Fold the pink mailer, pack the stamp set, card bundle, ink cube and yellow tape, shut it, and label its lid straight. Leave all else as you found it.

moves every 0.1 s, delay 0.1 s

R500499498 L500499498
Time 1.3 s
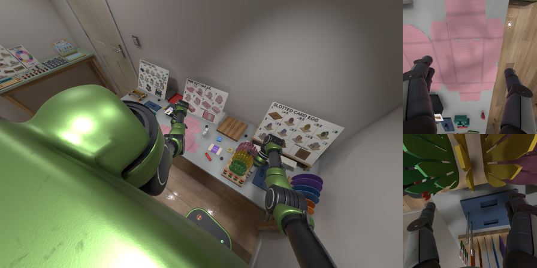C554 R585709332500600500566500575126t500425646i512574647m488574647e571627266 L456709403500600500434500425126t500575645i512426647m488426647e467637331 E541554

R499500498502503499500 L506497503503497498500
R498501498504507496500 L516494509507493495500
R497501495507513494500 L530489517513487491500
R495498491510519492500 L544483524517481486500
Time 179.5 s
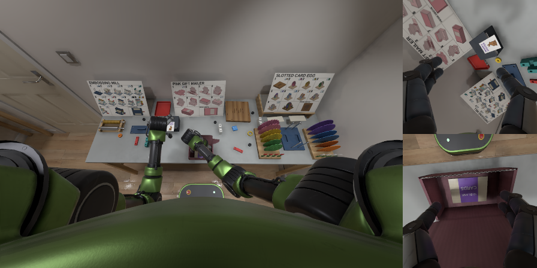C564 R500727326497600500400497500107t500437645i512562647m488561647e538649264 L444685356510571569436558450100t500559645i512442647m488442647e445653242 E500564

hold
hold
hold
R499492489501500500500t500505500i500496500m500496500
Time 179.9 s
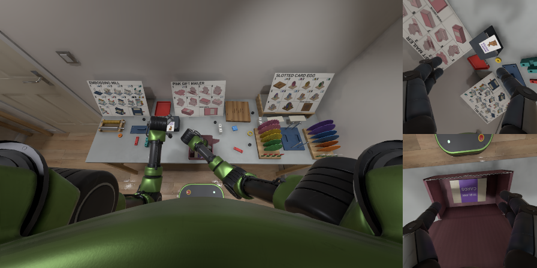C564 R500726325497600499400497500107t500437645i512562647m488561647e539650263 L444685356510571569436558450100t500559645i512442647m488442647e445653242 E500564

R496482480503499502500t500513500i500488500m500488500
R486468479507496505500t500513500m500488500
R474456487512493509500t500513500i500488500m500488500
R464449501515493511500t500512500i500488500m500488500
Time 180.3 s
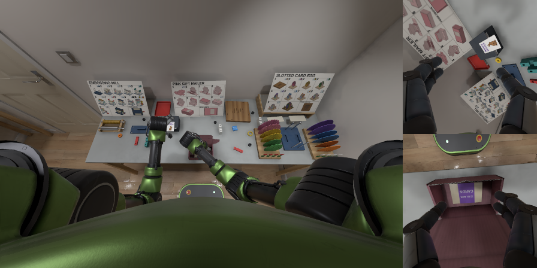C564 R497720320494600504400495498084t500449645i512551647m488550646e542651258 L444685356510571569436558450100t500559645i512442647m488442647e445653241 E500564

R459447513516494511500t500506500i500489500m500495500
R458445521517495511500t500505500i500495500m500495500
R459444525516495511500t500502500i500499500m500499500
R463445532516494510500t500506500i500498500m500495500
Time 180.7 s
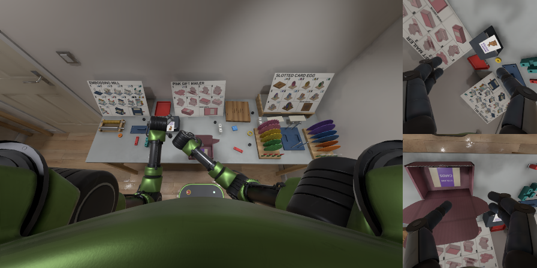C564 R484702325482596521402484488066t500458645i512540647m488542647e543651256 L444685356510571569436558450100t500559645i512442647m488442647e445653242 E500564

R470449539515492509500t500502500i500499500m500499500
R488464550512489506500t500505500i500495500m500496500
R508482557509487502500t500498500i500499500m500499500
R527502559504486497500t500498500
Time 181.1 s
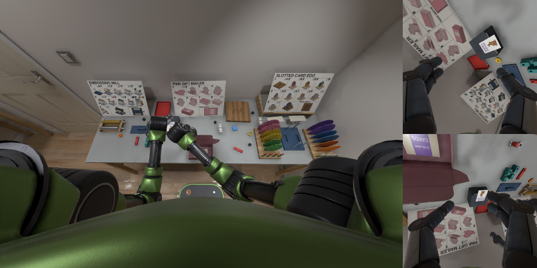C564 R475687339470590533406478476059t500463645i512538647m488539647e538650260 L444685356510571569436558450100t500559645i512442647m488442647e445653242 E500564

R540517556501486494500
R549525550499487493500
R554529544498488492500
R559529539497490492500
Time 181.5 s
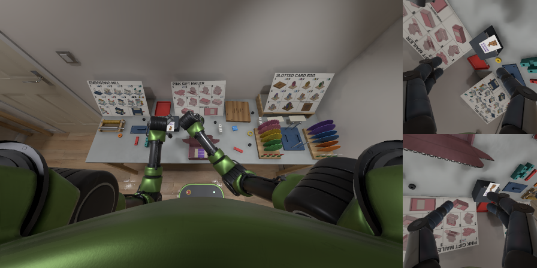C564 R487692357470591529409483461061t500460645i512538647m488539647e539649265 L444685356510571569436558450100t500559645i512442647m488442647e445653241 E500564

R562529536496492491500
R564527533495495491500
R566526530495497492500
R568524527494499492500
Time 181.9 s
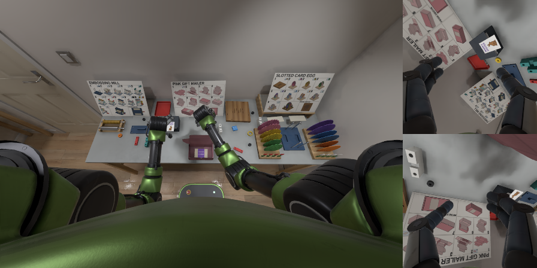C564 R506701370477595522412489454061t500460645i512538647m488539647e542648271 L444685356510571569436558450100t500559645i512442647m488442647e445653241 E500564

R569521524494501492500
R570517520493503492500
R572514516493506493500
R573511515492509493500
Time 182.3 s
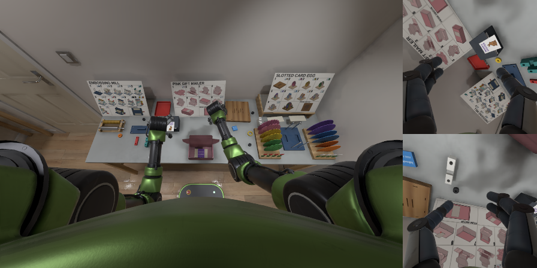C564 R529708377485598515411493455061t500460645i512538647m488539647e545646278 L444685355510571569436558450100t500559645i512442647m488442647e445653241 E500564

R575509513492511493500
R575507510491513493500
R574505506491513494500
R565502502492512495500
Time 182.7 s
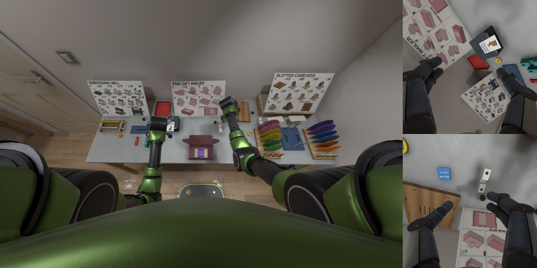C564 R553712382493600506406496467061t500460645i512538647m488539647e550643286 L444685355510571569436558450100t500559645i512442647m488442647e445653241 E500564

R553500499493509496500
R533499497496506497500
R517498498
hold
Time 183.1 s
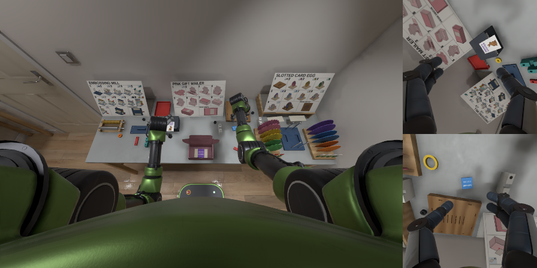C564 R570712382498600499403497477061t500460645i512538647m488539647e554640293 L444685355510571569436558450100t500559645i512442647m488442647e445653241 E500564

hold
R500499499500500500500
hold
R500501499 L500501499
R500507499e500507502 L500507499e500508502
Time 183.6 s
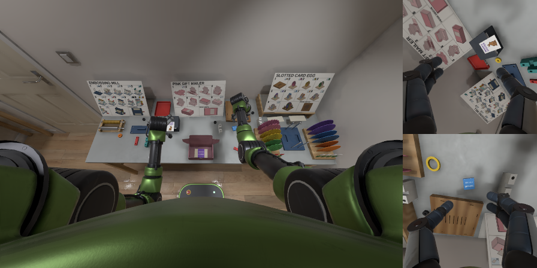C564 R571712382498600499403498478061t500460645i512538647m488539647e555639293 L444685355510571569436558450100t500559645i512442647m488442647e445653241 E500564

R500516499e500516501 L500516499e500517502
R499526498e500524502 L500526499e500525501
R499532499e500526503 L500532499e500527501
R500532499e500526503 L500532499e500528500
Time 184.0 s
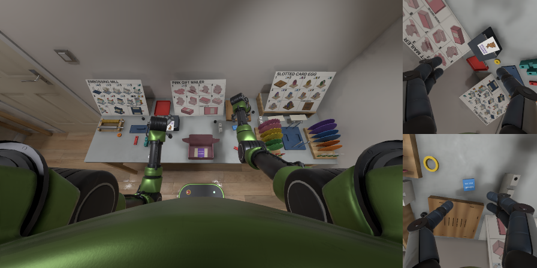C564 R571713382498600499403498478061t500460645i512538647m488539647e555639293 L444685355510571569436558450100t500559645i512442647m488442647e445653241 E500564

R500529499e500526502 L500529499e500528501
R500527499e500527502 L500527499e500528501
R500525499e500527501 L500525499e500528502
R500520499e500528500 L500520499e500528503
